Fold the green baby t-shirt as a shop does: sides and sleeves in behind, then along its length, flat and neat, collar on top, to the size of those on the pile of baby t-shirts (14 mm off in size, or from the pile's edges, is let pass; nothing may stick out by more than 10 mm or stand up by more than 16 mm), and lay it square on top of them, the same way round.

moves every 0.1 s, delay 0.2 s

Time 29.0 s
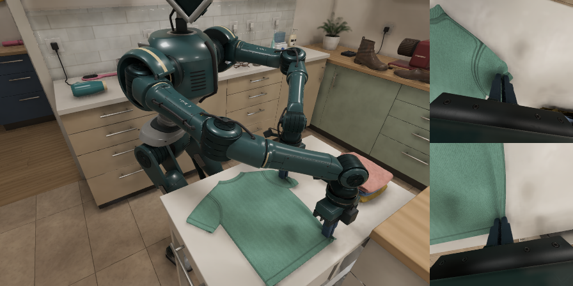C535 R578646348503600495586500551003e503578362 L562648406501600500586499551005e573567475

hold
hold
L500503500
hold
R499506499
L500504500
R499505499
hold
hold
hold
L500503500
hold
hold
L500504500
hold
hold
hold
R499506499
hold
R499505499 L500503500
hold
L500504500
hold
hold
hold
R499506499
hold
R499505499
hold
hold
L500503500
hold
hold
L500504500
hold
hold
R499506499
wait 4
R499504499501500499500 L499499499501500500500
R498503499502500498500 L498495499501500499500
R498502498502500497500 L497491498501500498500
R497500498502500496500 L496488498502500498500
R497499498503500496500 L494486497502500498500
R497497498503500495500 L493486495502500497500
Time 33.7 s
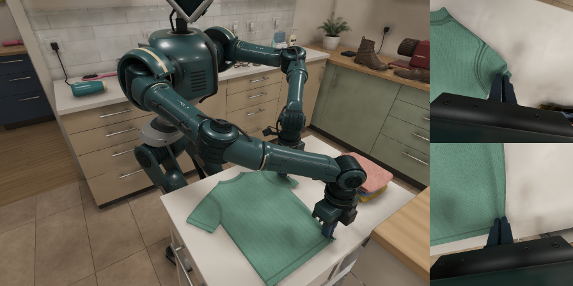C535 R577645348507600498586495551003e500578359 L561645406503600502586497551005e572564474

R497496499503499495500 L490485494502501497500
R497496498504499495500 L488486494502500497500
R496496497504500495500 L486486492502500497500
R496495497504500494500 L484487491502500497500
R495495497504500494500 L482489489502500497500
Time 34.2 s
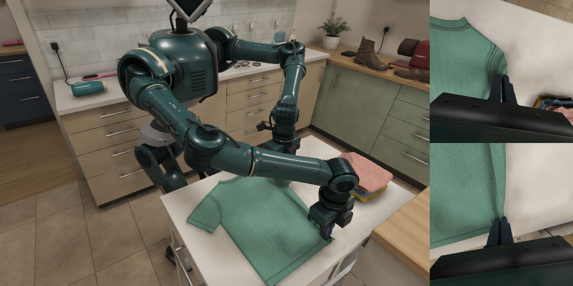C535 R575643347516599504585485551003e493578353 L555637402508600505586490551005e568559469

R494496497504500494500 L481490488502500497500
R494497497504499494500 L480493488502500497500
R494498496504499494500 L478495488502500496500
R493499496504500494500 L478498487502500496500
R493499496504500493500 L478500486502500496500
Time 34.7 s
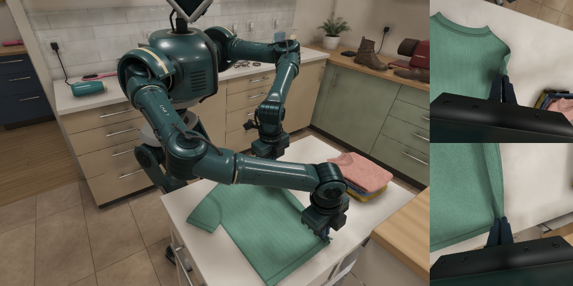C535 R572641345527596510582472550003e483579347 L545632396514599509585483550005e560557459

R494500496504499493500 L479504487502500497500
R494500497504499494500 L479506488502500497500
R495500497504500494500 L480508489502501497500e479511483
R495502497504500494500 L482508488501501497500
R496503498504499495500 L489506490500500498500e492566499
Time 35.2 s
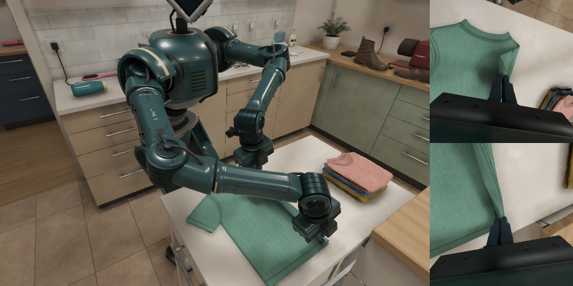C535 R569641343538591517577459548003e474581344 L533634390521597513584476549005e548560449

R497503498503499495500 Le496563503
R498502499502500497500 L503503501500498499500
hold
L500500500
hold
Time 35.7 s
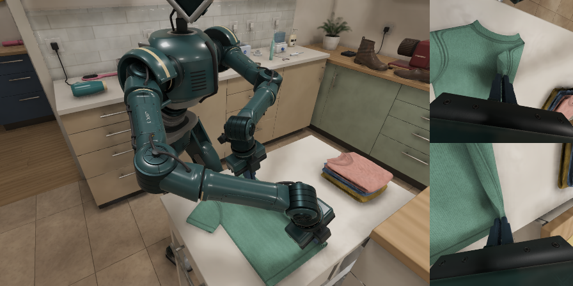C535 R567642342544587521574451546003e470583343 L530636388523596514583474549005e546578449

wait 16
R500500500500500499500 L499503499499500502500
R500500500501500498500 L498505499498500504500
R500501500502500497500 L497507498497500505500
R500501499503500496500 L496509497496500507500
R500501499503500495500 L496511497495500508500
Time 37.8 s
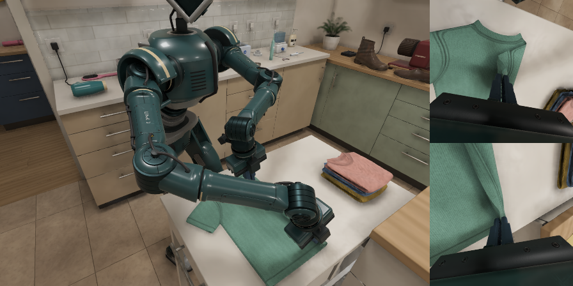C535 R567642342545587521574450546003e469583343 L530637388520597512584476549004e547579450

R499502499503500495500 L496511497495500508500
R500502500502499495500 L495510497495501508500
R500502500502499496500 L495510497496500507500
R500501500502500496500 L496508498496500506500
R500501500502500497500 L498506498497500505500
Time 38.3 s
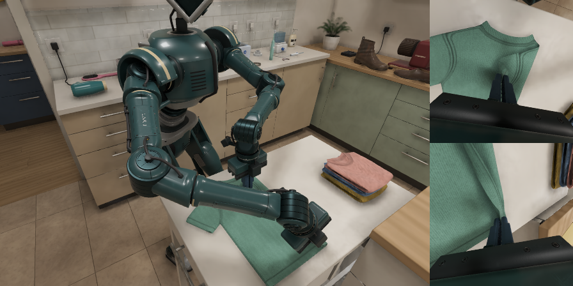C535 R567643342552582526569442544003e466585343 L528643386507600504586492550004e550584453

hold
hold
L500500500
hold
R499500500500500500514 L500500500500500500508
R498499500499501502509 L499501500
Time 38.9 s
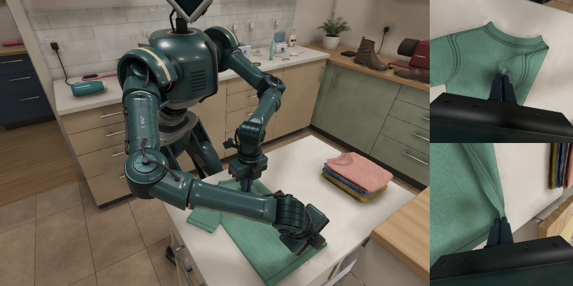C535 R567643342555579528566439543003e465587343 L526645385500600500586500551004e551586455

R497499499498501505512 L497501499499500500515
R497499499497500506500 L496500498
R498498499496500506510 L497500498500500500508
R498499498496501506500 L498500498
R497499498496501506504 L498500499500500500506
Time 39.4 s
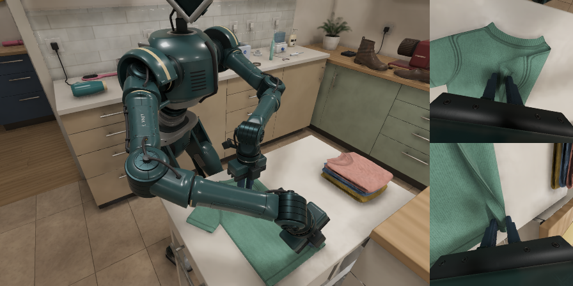C535 R566642342551582525570443544020e466585342 L525646385500600499586500550020e551587455

R497499498496500506500 L497500499
R498499499496500506500 L497500499
R499499499
hold
hold
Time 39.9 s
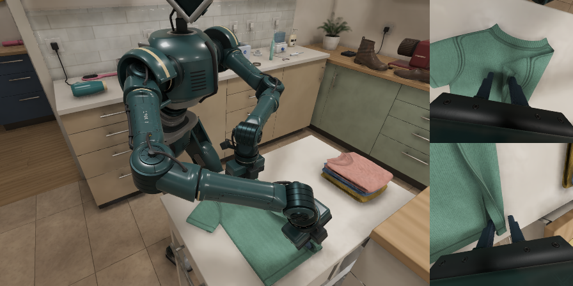C535 R565642341541589518576456547029e469582342 L524646384500600500586500550034e550587454

hold
hold
R503500502 L500499500
R506500504 L500497500500500501500
R508500505 L501496500
R507501504501500499500 L501495500499500501500
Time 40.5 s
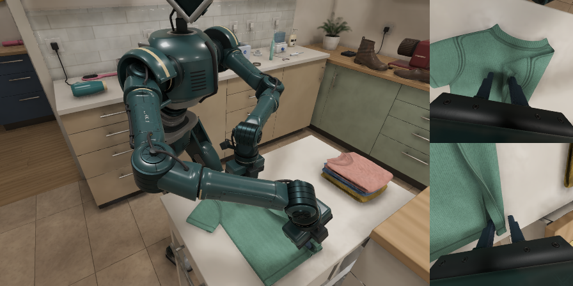C535 R565642341541590518576456547029e469582343 L524646384500600500586500551034e550587454

R506501504 L500495500499500501500
R506500504 L501494500499500502500
R505500503501500499500 L501495501
R504500502 L501495501499500502500
R504500500 L501497501499500503500
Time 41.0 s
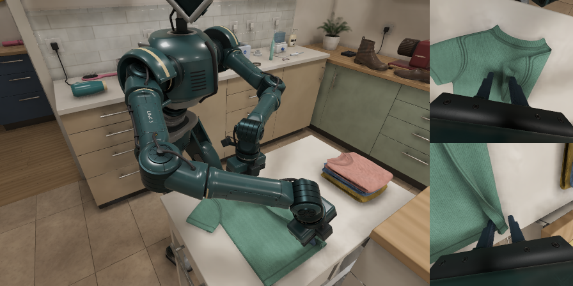C535 R569642343541589519576455547029e472582344 L524643384497600498586503551034e551586455

R505500498500499499500 L502498501498500503500
R505500495 L502499502498500504500
R504500493 L503498502498500504500
R505500492 L504498502498500504500
R506500491 L503499501497500504500
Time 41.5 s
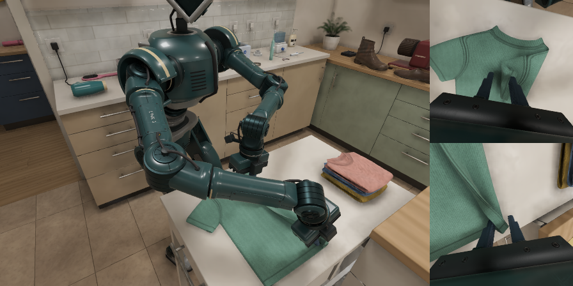C535 R571642343543588520575453547029e474583345 L525641385492600496586509551034e554586458

R506500490 L503499502498500503500
R506500491 L503499502498500503500
R505500491 L503500502498500503500
R505500490 L503500502498500503500
R506500491 L502500501499500502500
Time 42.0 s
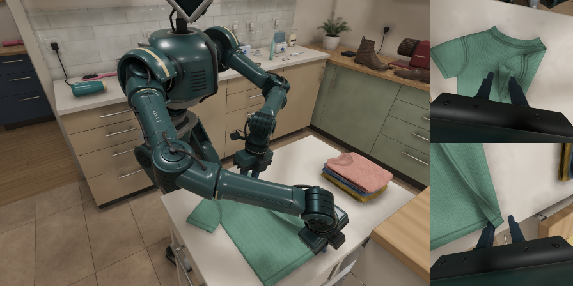C535 R574642338543588520575453547029e479583346 L527641386486599492585516550034e557588461

R506500492 L502500501499500502500
R503500495
L500500500500500500500
hold
R500500500
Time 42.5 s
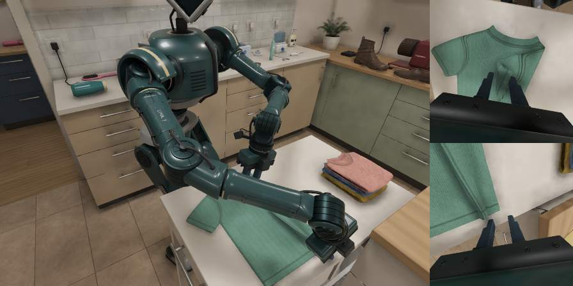C535 R577642334543588520575453547029e483583348 L528641387482598489584521550034e559589464

hold
R500500500500500501477 L501500500500500500476
R499499500498501503500 L501500501
R499499501496501506500 L503500502501500499500
R499498502495500508500 L504500503502500497500
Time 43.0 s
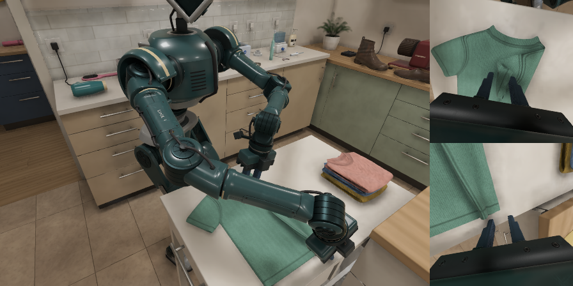C535 R576642334542588520575453547029e483583349 L528641386482598490584521550034e559589463

R498498502494500509500 L504501504502500497500
R496498503493501510500 L504502504502500497500
R495499505493501510500 L505503504502500496500
R495499505493501511500 L504503503502500495500
R495499505493501511500 L503504503502500496500
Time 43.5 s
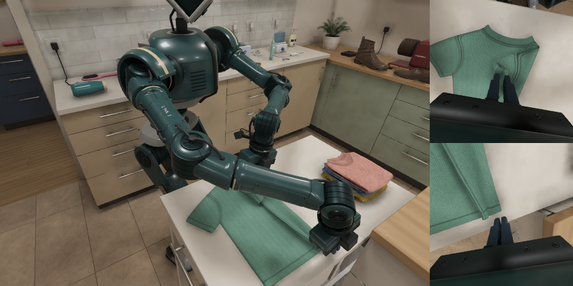C535 R575641335527596510582472550003e489578351 L530641388487599493585515550010e559588463

R494500506494501510500 L502504502503500496500
R492501508495500509500 L502505501503500496500
R491502508495500508500 L501506500502500497500e496503497
R493502508495501508500 L501507501501500498500e497505499
R496505506496501507500 L500506501501500498500
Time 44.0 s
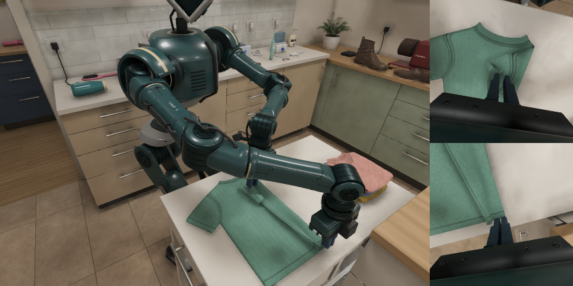C535 R572641338510599500586491551003e493576353 L532643389494600497586507551010e558587462

R498507503497500505500 L500505500
R498506501498500503500
hold
L500500500
hold
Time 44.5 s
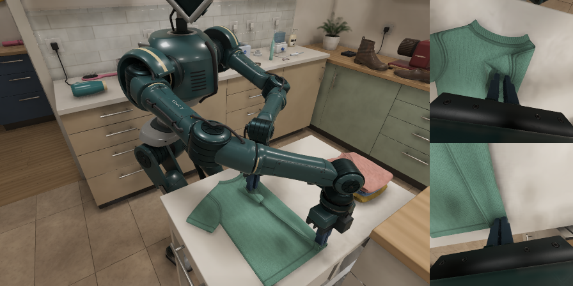C535 R570644341499600493586504550003e497576356 L532646389497600498586504551010e557588461

hold
L500501500
R500501500
R500502500 L500502500
R500503500
L500501500
R500502500 L500501500
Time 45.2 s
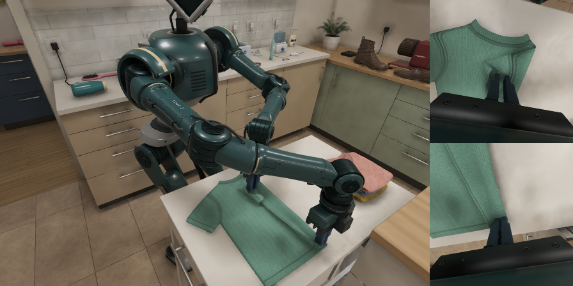C535 R570644341499600493587504550003e497576356 L532646389497600498586504551010e557588461

R500502499 L500502500
R500502499500500500506 L500502500500500500507
R499502499 L498501499
R498502499500500500508 L497501498500500500511
R497502499 L496501498
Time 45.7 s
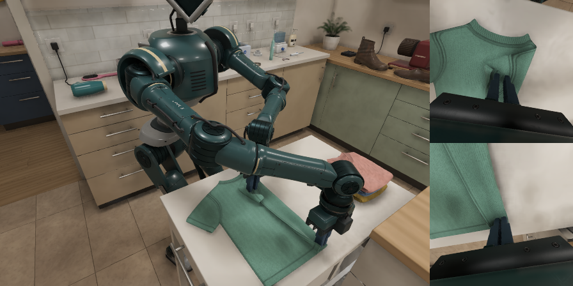C535 R570645341500600493586504550008e497577356 L532647389497600498586504551017e557589461

R497502498500500501504 L496501498500500500508
R497502498 L496502497
R497502498500500500505 L497502497500500500507
R497502498 L496501497
R497502498500500500504 L496501498500500500508
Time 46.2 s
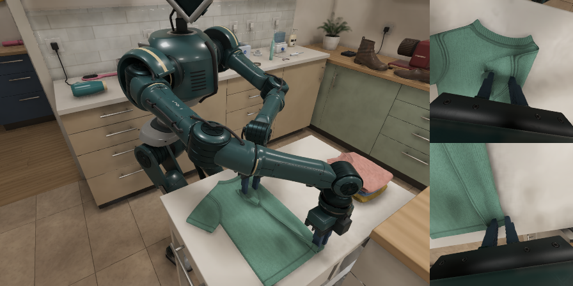C535 R569645340499600493586504550016e497577356 L530648388497600498586504551033e555589460

R497502498 L496501498
R497502498500500500504 L497501498500500500507
R497502498 L496501497
R497502499501500500505 L496501497500500500508
R497502499 L496501497
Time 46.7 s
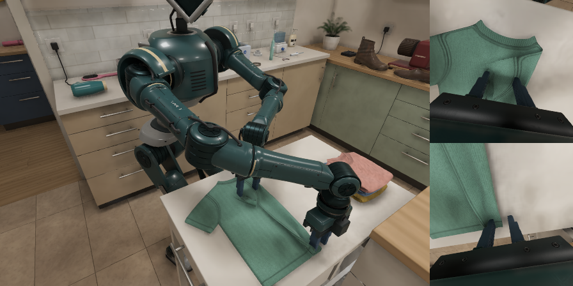C535 R568645339500600493586504550028e495577354 L528648387497600498586504551054e554589459

R497502498500500501504 L497501498500500500507
R497502498 L497501498
R497502498500500500504 L497501498500500500508
R497502498 L496501498
R497502498500500500505 L496501498501500500507
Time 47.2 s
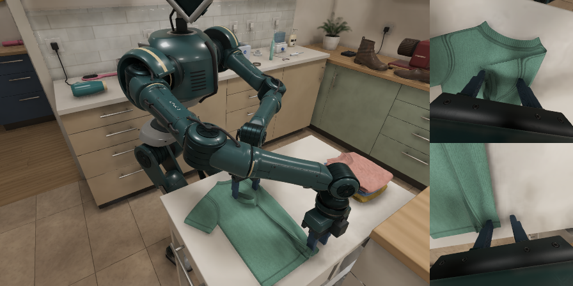C535 R567645339499600493586504550037e494577354 L526648386497600498586504551069e552589457

R498502498 L496501497
R497502498 L497501497500500500500
hold
hold
hold
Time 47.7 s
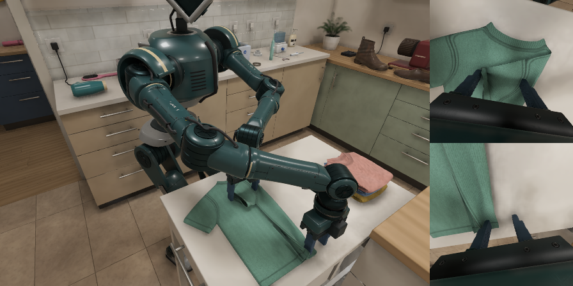C535 R565645338499600493586504550046e493577353 L524648385497600499586503551084e550589456

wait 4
R500501500501500500500
R501502501502500499500
R503502502502500498500
R504502502502500497500
R505502503502500497500
